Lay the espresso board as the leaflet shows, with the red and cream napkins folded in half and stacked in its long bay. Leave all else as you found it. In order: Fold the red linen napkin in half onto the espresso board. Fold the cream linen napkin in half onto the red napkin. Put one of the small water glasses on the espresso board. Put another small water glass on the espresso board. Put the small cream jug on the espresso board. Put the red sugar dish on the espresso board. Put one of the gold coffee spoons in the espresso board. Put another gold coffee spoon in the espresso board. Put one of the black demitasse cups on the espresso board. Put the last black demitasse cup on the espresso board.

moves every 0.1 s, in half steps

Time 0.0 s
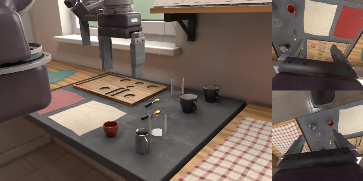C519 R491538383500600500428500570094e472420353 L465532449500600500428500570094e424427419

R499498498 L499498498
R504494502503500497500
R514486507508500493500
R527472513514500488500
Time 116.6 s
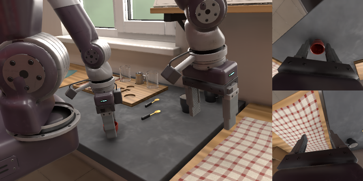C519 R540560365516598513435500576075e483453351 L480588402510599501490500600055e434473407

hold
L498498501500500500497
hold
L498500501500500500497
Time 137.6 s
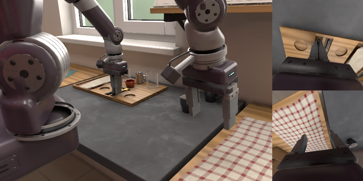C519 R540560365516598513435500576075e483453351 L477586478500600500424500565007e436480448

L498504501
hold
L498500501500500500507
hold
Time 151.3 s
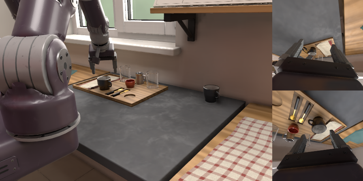C519 R464566493496587550400500493080e462475409 L414560488537593509477500597093e390455437

R543488452506512500500
R562488434507516499500
R572488427507520499500
R575492425506520500500
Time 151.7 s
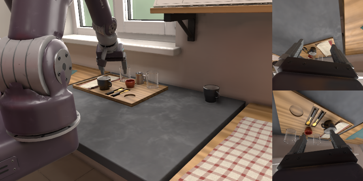C519 R477564480503584555400500505080e466468400 L414560488537592509477500597093e390455437

R579498426506518500500
R582502429506516498500
R581506432506516498500
R583506434504514499500
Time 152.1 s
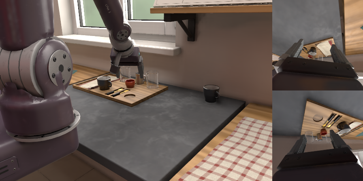C519 R494564465510581558401500517080e470470385 L414560488537592509477500597093e390455437

R584508435504514499500
R587512438504514499500
R592514444504514499500
R596514449503512497500
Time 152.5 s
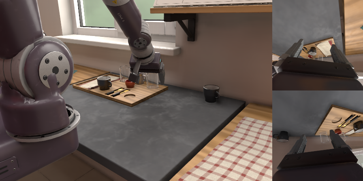C519 R513567453516579560404499526080e474476374 L414560488537592509477500597093e390455437

R596514452503512497500e531522484
R595516454506512498500e537518491
R599518462506512498500e540528494 Le500500497
R603520469503512497500
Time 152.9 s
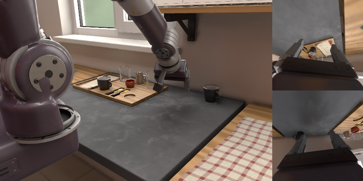C519 R534571444521576561406499534080e481482372 L414560488537592509477500597093e390455436

R601524479503510497500
R598528492503510497500
R586528502503508497500
R572524507503506497500
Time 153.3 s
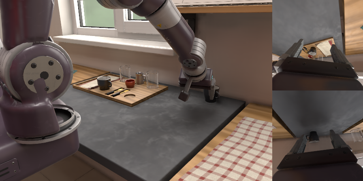C519 R553577443525575561408499539080e493490374 L414560488537592509477500597093e390455436

R553516507503504497500
R538510504
R520504501
R507500499502502499500
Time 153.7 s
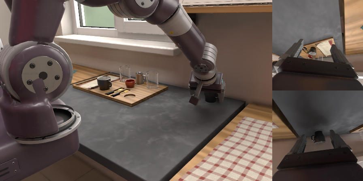C519 R560579444526574561409499540080e499495376 L414560488537593509477500597093e390455436

hold
hold
R502500509499500498503
R507502520499500498508
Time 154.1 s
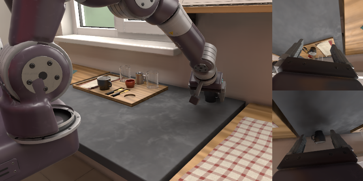C519 R561579444527574561409500541083e499496377 L414560488537593509477500597093e390455436

R513506531
R520508538
R521510543
R520510544
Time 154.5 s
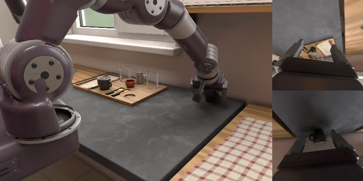C519 R565581453527575561409500541088e503499383 L414560488537593509477500597093e390455436

R520510544
R520510544
R516506539
R513504534
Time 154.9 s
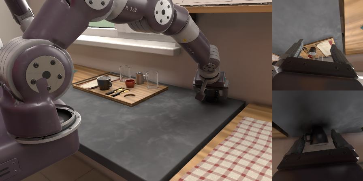C519 R569584462527575561409500541088e508504389 L414560488537593509477500597093e390455436

R511500525
R506498516
R502496509
hold
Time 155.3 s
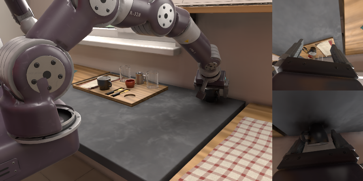C519 R571584466527575561409500541088e509506392 L414560488537593509477500597093e390455436

hold
hold
R499498498500500500496
hold
R497498497500500500496
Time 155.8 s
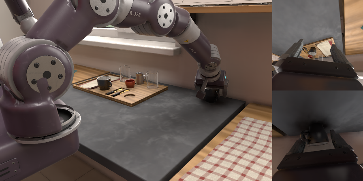C519 R571584466527574561409500541084e509506392 L414560488537593509477500597093e390455436

hold
R499496498502500499496
hold
R499498498500500500496
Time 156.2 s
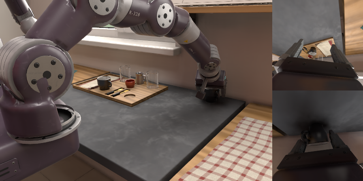C519 R571584466528574561409500541076e509506392 L414560488537593509477500597093e390455436

hold
R499498498500500500496
hold
R499498498500500500496
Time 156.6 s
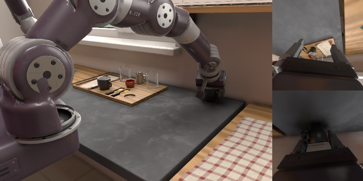C519 R571584466528574561409500541068e509506392 L414560488537593509477500597093e390455436

hold
R499498498500500500496
hold
R499496496500500500496
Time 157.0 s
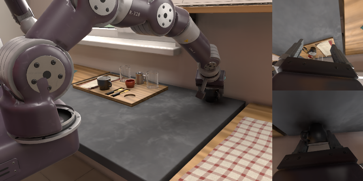C519 R570584466528574561409500541061e509506392 L414560488537593509477500597093e390455436

R496484493
R494472484500500500496
R484468461500498500505
R475470440500496500500
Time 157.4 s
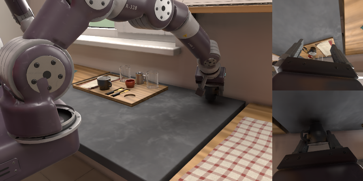C519 R569580462528574561409500541060e507501389 L414560488537593509477500597093e390455436

R465476429500494500500
R457484432500492500500
R441488448498490501500
R426488466498488501500
